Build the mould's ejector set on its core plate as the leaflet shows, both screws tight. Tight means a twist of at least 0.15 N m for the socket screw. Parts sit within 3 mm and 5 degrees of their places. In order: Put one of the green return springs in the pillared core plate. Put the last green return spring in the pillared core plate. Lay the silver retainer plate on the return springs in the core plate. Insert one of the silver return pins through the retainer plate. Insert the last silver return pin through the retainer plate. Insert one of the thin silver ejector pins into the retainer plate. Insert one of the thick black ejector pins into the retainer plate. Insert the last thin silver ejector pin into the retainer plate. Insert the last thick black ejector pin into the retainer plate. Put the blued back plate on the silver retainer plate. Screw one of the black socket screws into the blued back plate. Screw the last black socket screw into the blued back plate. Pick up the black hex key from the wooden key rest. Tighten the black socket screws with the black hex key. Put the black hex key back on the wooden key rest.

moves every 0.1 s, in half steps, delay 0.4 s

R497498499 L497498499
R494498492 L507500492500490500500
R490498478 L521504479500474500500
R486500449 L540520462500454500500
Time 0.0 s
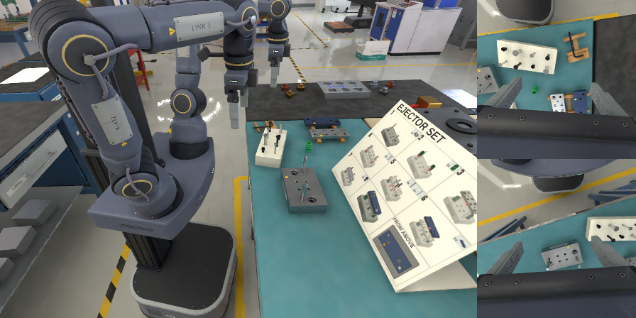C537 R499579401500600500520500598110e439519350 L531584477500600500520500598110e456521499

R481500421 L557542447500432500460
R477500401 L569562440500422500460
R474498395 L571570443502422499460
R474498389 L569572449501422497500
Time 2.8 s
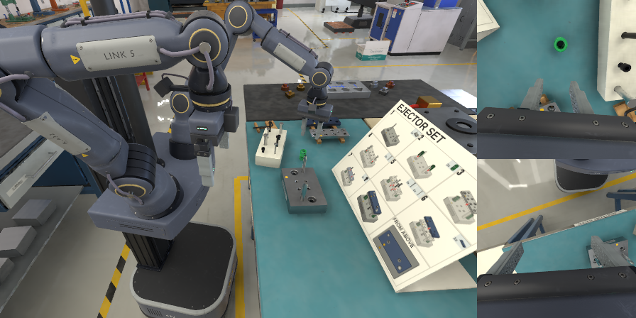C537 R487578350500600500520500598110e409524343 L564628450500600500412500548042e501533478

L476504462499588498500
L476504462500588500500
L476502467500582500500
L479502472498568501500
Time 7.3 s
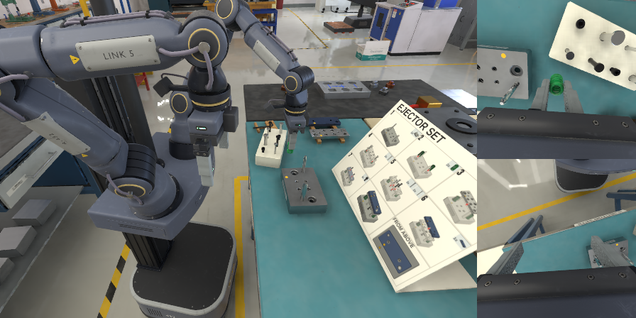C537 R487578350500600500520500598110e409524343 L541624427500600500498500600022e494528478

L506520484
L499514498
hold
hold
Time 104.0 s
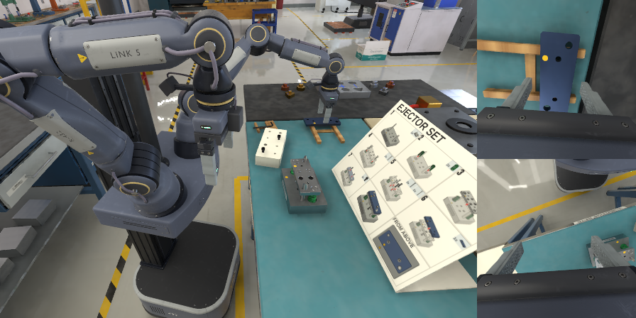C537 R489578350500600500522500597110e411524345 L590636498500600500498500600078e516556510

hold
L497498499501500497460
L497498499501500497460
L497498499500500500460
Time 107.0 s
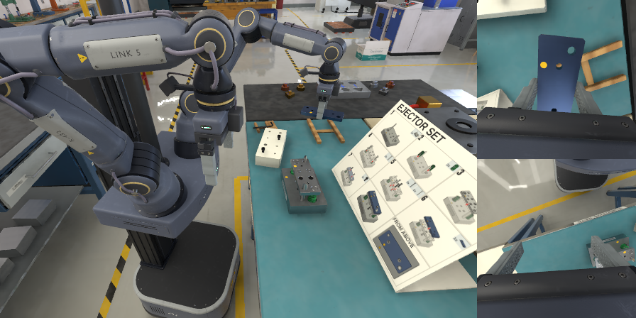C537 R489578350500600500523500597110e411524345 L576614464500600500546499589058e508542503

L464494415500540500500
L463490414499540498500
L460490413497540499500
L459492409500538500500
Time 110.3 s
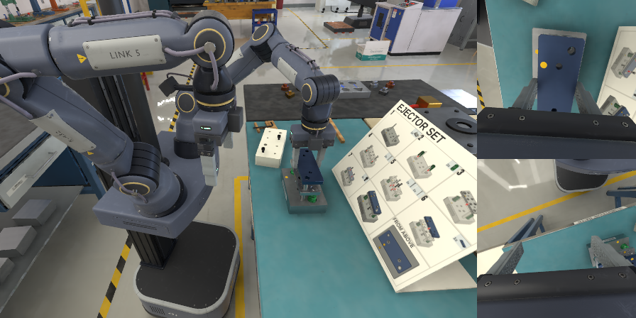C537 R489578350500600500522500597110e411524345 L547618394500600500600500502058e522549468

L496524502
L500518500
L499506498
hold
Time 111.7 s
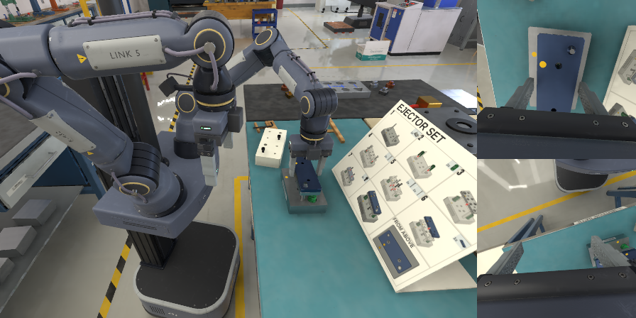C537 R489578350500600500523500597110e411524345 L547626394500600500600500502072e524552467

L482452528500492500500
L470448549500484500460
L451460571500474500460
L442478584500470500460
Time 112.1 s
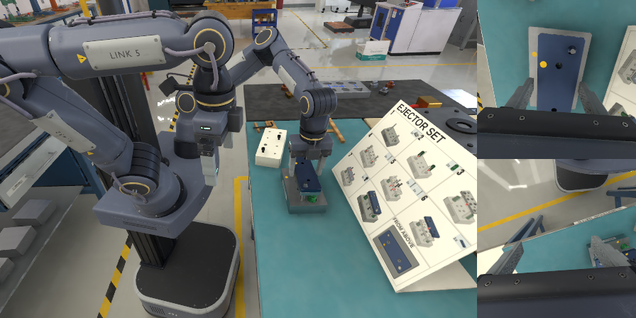C537 R489578350500600500522500597110e411524345 L547625394500600500600500502072e524552468

L440492589500468500500e443456579
L440500591501468502460
L440504589501468502471
L438510590501466502500
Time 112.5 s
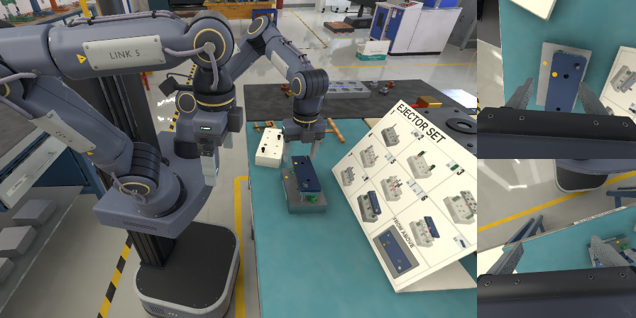C537 R489578350500600500522500597110e411524345 L541616403501600500599499513072e517544476

L441526582501470502500
L449544567499476503500
L467546544501486502500
L483538521500494500500
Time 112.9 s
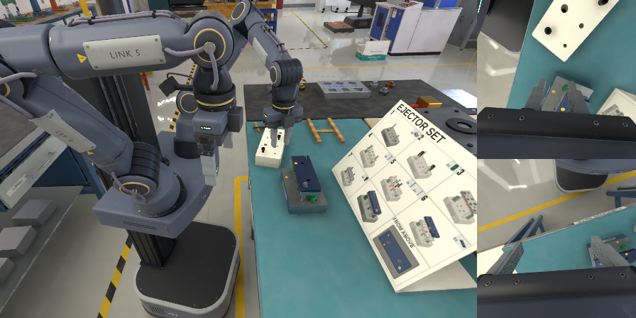C537 R489578350500600500522500597110e411524345 L529615421501600500594499535032e504534492

L494520505500498500500
hold
hold
L501510502
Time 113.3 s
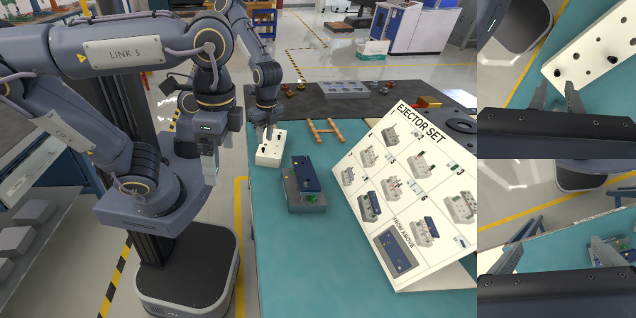C537 R489578350500600500523500597110e411524345 L519623435500600500586500551027e492529499

L503522501
L500530500
L496526500
L496516500
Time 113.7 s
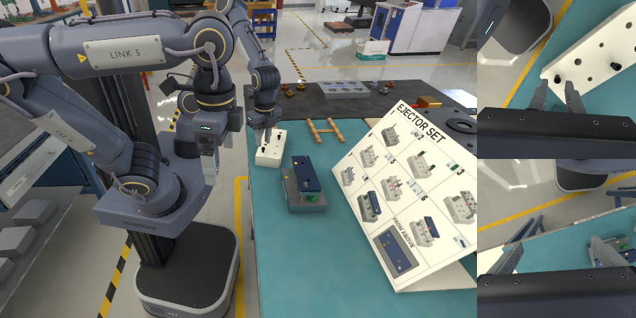C537 R489578350500600500522500597110e411524345 L519625435500600500586500552027e492530499

hold
hold
L498498501500500500473
hold
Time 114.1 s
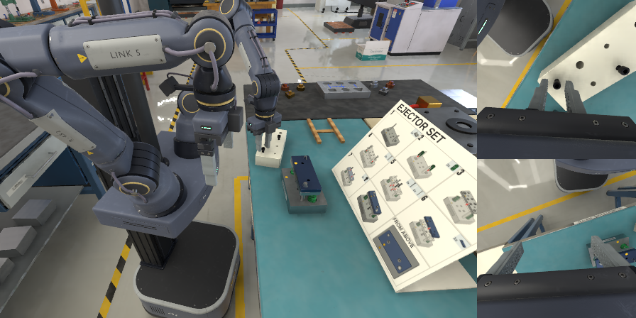C537 R489578350500600500522500597110e411524345 L519631435500600500586500552027e496531498

hold
hold
hold
hold
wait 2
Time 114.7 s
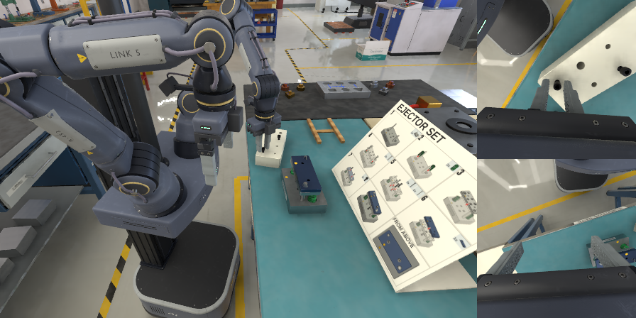C537 R489578350500600500522500597110e411524345 L519631435500600500586500552016e497532498

L500482500
L502460499499496498500e478492510
L509426496499482498500
L516408491500460500500
L524418476501434502500
L532444464501410502500
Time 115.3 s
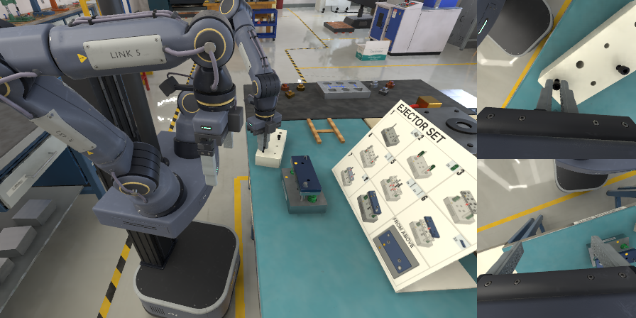C537 R489578350500600500522500597110e411524345 L519629435500600500586500552012e496531498

L535472456500400500500
L535492456500398500500
L535500456500398500500e538510458
L535500456499396498500e534510458
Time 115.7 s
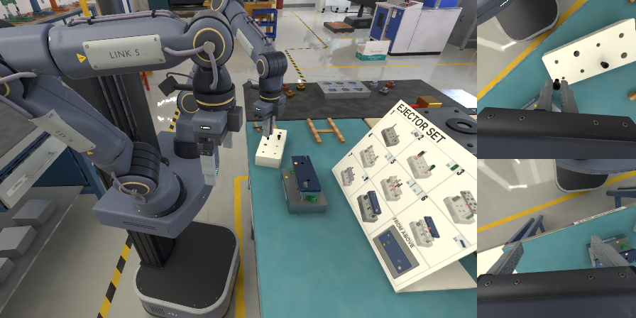C537 R489578350500600500523500597110e411524345 L523613432500600500562500578012e489528498

L534498458499394498500e527506457
L532498459499394498500e521504455
L535498460500396500500e520506453
L539498460500396500500e520508451
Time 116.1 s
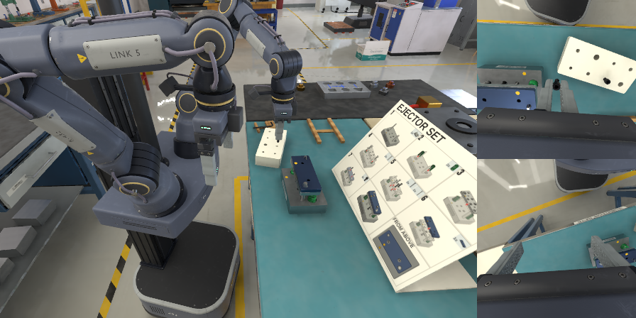C537 R489578350500600500522500597110e411524345 L531611422499600500494500600012e496529490

L538496458499394498500e516508449
L531498457499400498500e513508450
L526504460499408498500e513508452
L520510471500428500500
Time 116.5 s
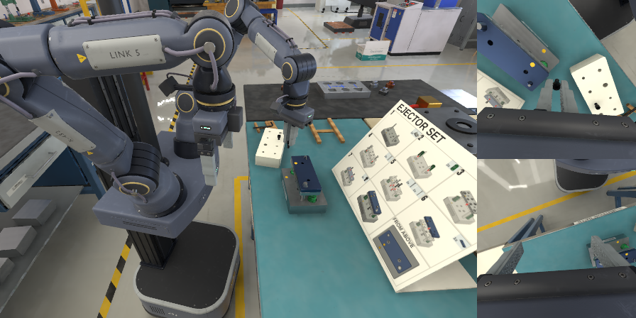C537 R489578350500600500522500597110e411524345 L538611414499600500428499569012e501530480

L514516483500456500500
L506520493499482498500
L500514500499496498500
hold
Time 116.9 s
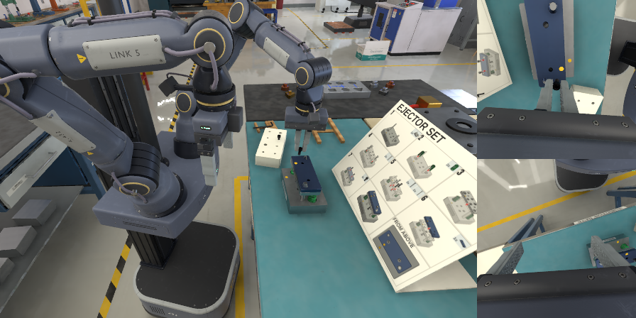C537 R489578350500600500522500597110e411524345 L545611405500600500400500509012e505532470

hold
hold
L502500499
L504502498
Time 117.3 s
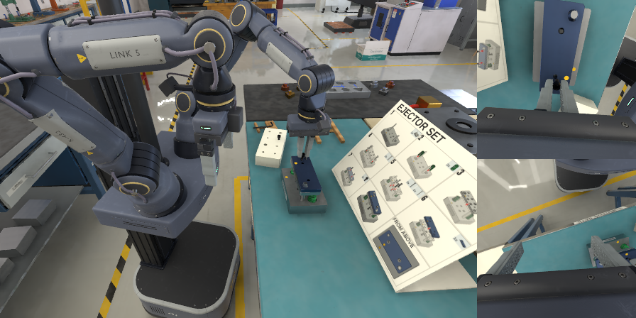C537 R489578350500600500522500597110e411524345 L546615403500600500400500495012e506533467

L504504498
L504502498
hold
hold
hold
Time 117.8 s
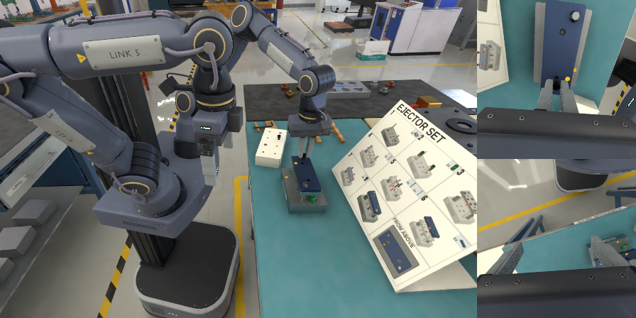C537 R489578350500600500523500597110e411524345 L547615403500600500400500495012e506533466

L496500502
hold
L496500502
L496500502
hold
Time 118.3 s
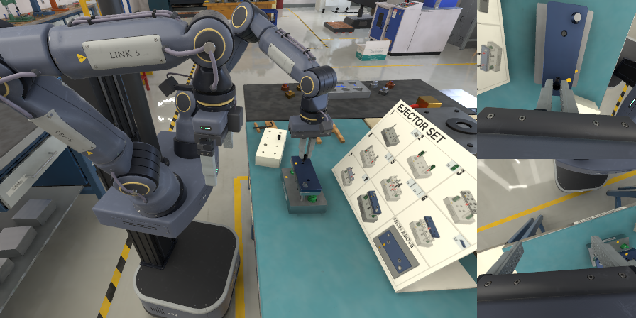C537 R489578350500600500522500597110e411524345 L548616403500600500400500495012e507534466

L496500502
hold
hold
L499506503
L499514503
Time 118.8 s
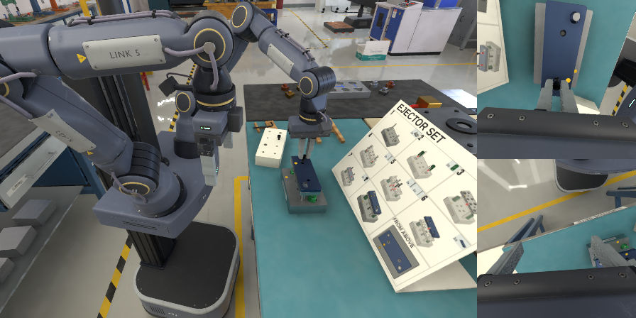C537 R489578350500600500522500597110e411524345 L547616403500600500400500495012e507534466

L499520503
L499522503
L499514503
L499504503
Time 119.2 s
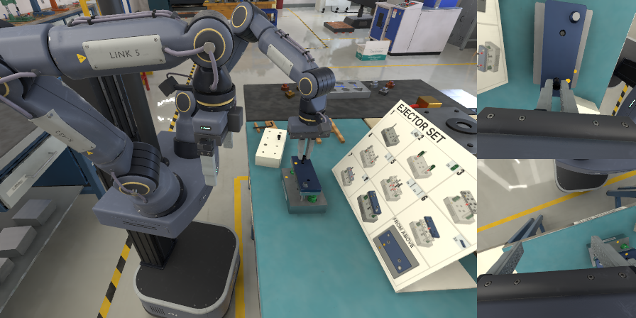C537 R489578350500600500522500597110e411524345 L547617403500600500400500495012e507534466

hold
hold
L499502503500548500500
L499502503500598500500e521518517
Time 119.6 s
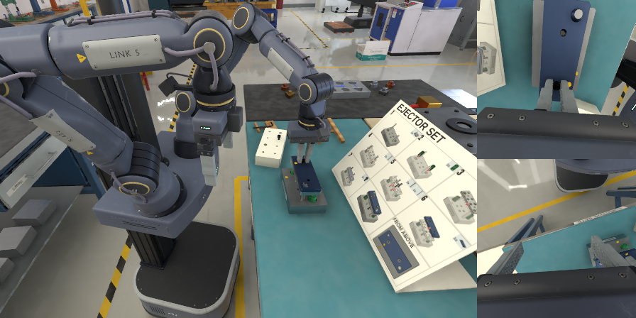C537 R489578350500600500522500597110e411523345 L547620403500600500400500495012e508535465

L499502503500626500500
L500502504500630500500
L500502504500628500500
L499502503502626499500e526524519
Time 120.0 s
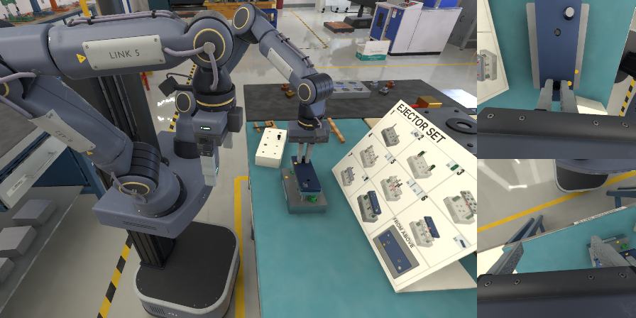C537 R489578350500600500523500597110e411523345 L547620403500600500401500516012e508535466

L502502504502628499500
L502502504500628500500
L502502504500628500500
L501500502502628499500e525528515
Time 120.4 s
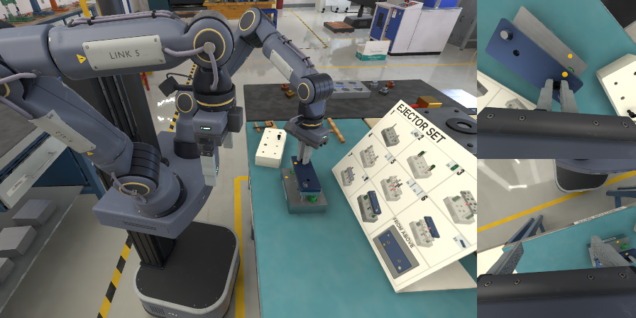C537 R489578350500600500523500597110e411524345 L547620403500600500451500587012e512538470

L501500502502626499500
L502500504500628500500
L501502502499630498500
L501502502499626498500e522530514
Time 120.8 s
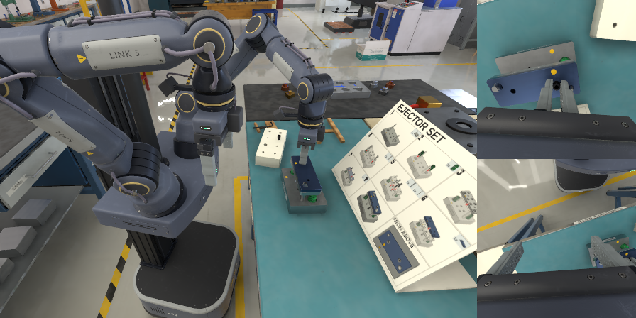C537 R489578350500600500522500597110e411524345 L547620403500600500538500593012e517543473

L501502502499628498500
L501502502500626500500
L501502502500628500500e521532508
L501502502499628498500
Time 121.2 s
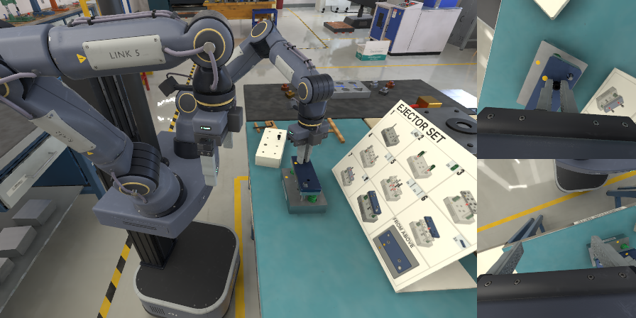C537 R489578350500600500522500597110e411524345 L547620403500600500596500527012e521548476

L501502502499628498500e520534506
L501502502500626500500
L499502503500628500500
L499502503499628498500e516532506
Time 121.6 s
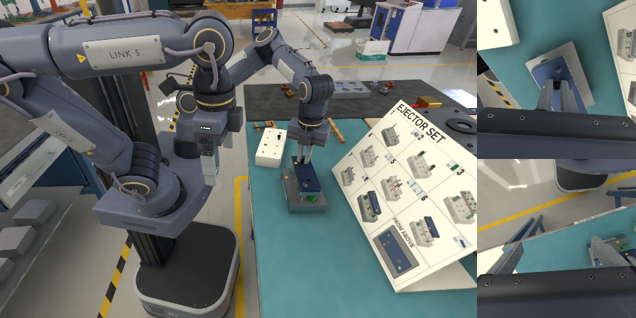C537 R489578350500600500522500597110e411524345 L547620403499600500582500442012e526554478

L500502504499628498500
L500502504500628500500e515534504
L500502504500630500500
L500502504500618500500e513530500
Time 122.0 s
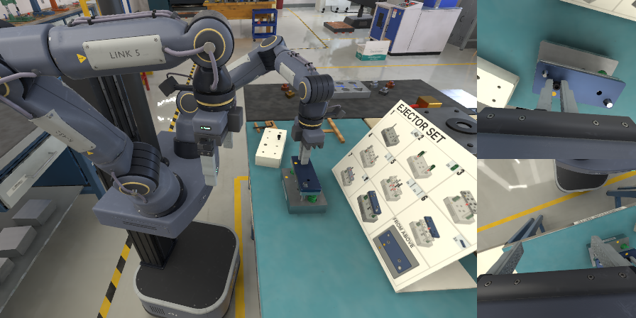C537 R489578350500600500522500597110e411524345 L547620403500600500506500400012e529560479

L500502504500576500500
L500502504500532500500
hold
hold
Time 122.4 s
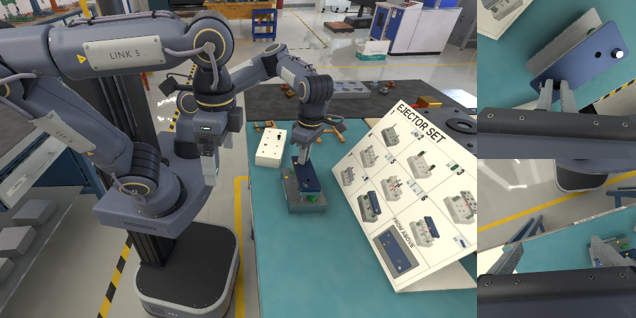C537 R489578350500600500523500597110e411524345 L547620403499600500425499433012e532566480

L500502504502500499514
L500502504502500499504
hold
hold
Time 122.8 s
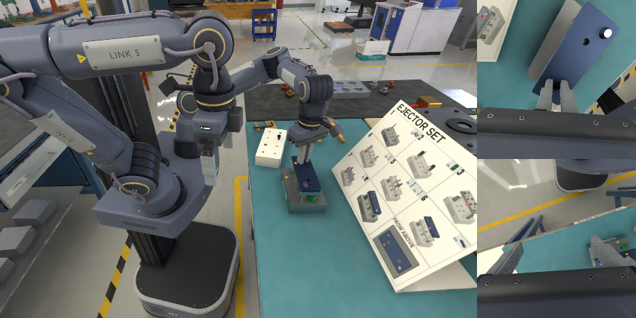C537 R489578350500600500522500597110e411524345 L547620403499600500412499453012e533569480

L501500506
L499490503
L499484503500490500500
L501484502499450498500
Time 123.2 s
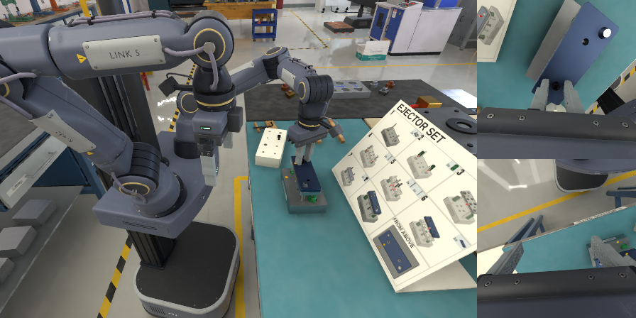C537 R489578350500600500522500597110e411524345 L547621403500600500412500453019e533569480

L500492500499404498500e491478500
L498496501500380500500e490478498
L498498501500374500500
L498498501500374500500
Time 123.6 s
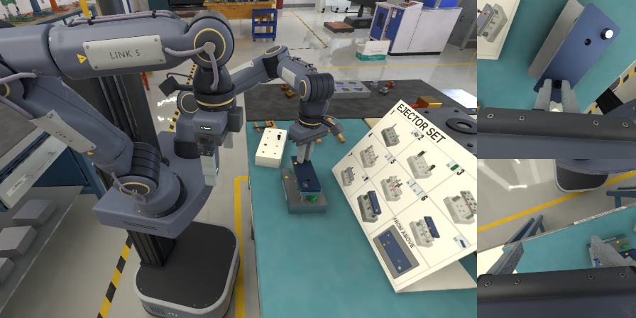C537 R489578350500600500522500597110e411524345 L547619403499600500415499448016e532568480

L498496501500372500500e485472496
L498498501500372500500
L498500501500372500500e487476495
L497498499500374500500
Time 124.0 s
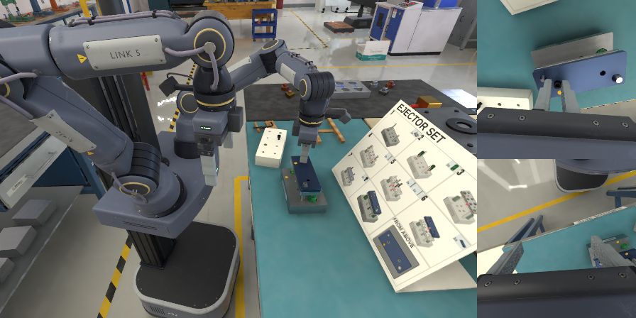C537 R489578350500600500522500597110e411524345 L548619403500600500481500402016e530563480

L497498499500372500500
L498498501500374500500e482472490
L498498501500374500500
L497498503500374500500e482476490
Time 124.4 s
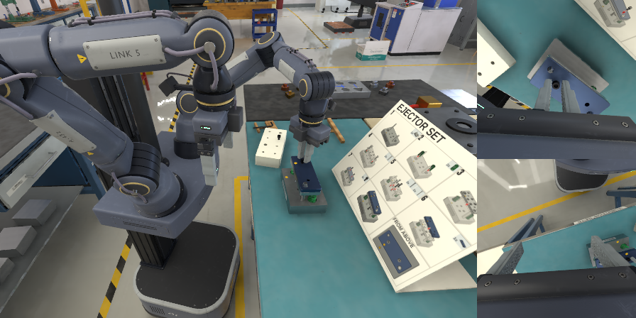C537 R489578350500600500522500597110e411524345 L547619403500600500566500425016e527557479

L498498501500374500500
L496500502500372500500
L498498501500372500500e481476487
L498498501500372500500
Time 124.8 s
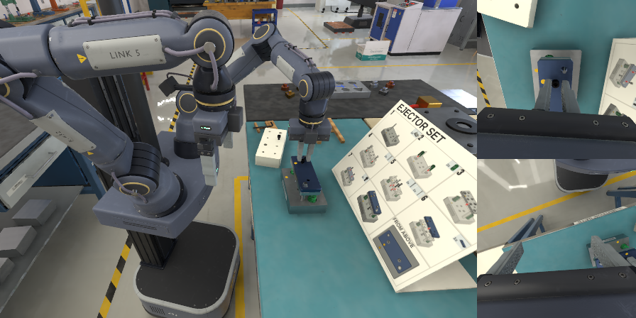C537 R489578350500600500522500597110e411524345 L547619403500600500600500504016e523551477

L499500503500372500500
L499500503500374500500e481478487
L499498503500376500500
L499498503500376500500
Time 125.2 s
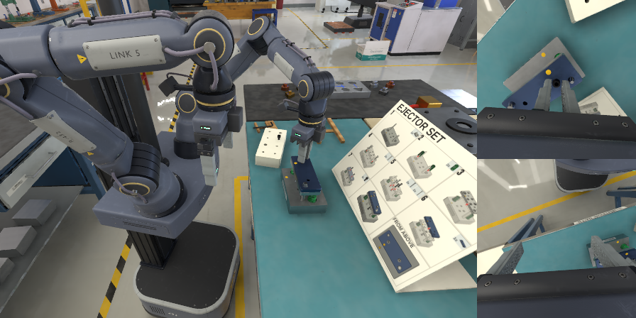C537 R489578350500600500522500597110e411524345 L547619403500600500559500581016e519545474

L498498501499372498500e480480485
L498498501499374498500
L498498501500376500500
L498498501500376500500
